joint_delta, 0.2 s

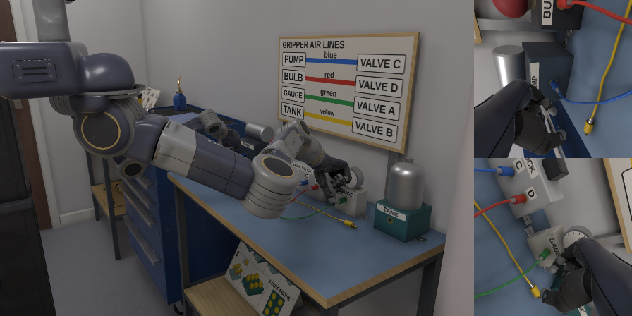R joints 32 68 -80 73 31 -65 20, 664 -203 77, 15 -37 -92, 95 31 3, 15, tips 15 26 125, 15 68 125, 6 44 74, -10 41 66, -21 39 60. L joints 30 41 -40 77 -14 -70 -13, 635 372 75, 8 72 -69, -99 14 3, 15, tips 15 -26 124, 15 -67 126, 7 -43 74, -10 -40 66, -21 -39 59. Torso joints 581. Base. Camera -54 -874 495, 49 82 -30, 86 -52 -2

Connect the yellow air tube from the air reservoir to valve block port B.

R490497513457494488525499t500500500i500500500m500500500r500500500l500500500 L469503514472448460590499t500500500i500500500m500500500l500500500
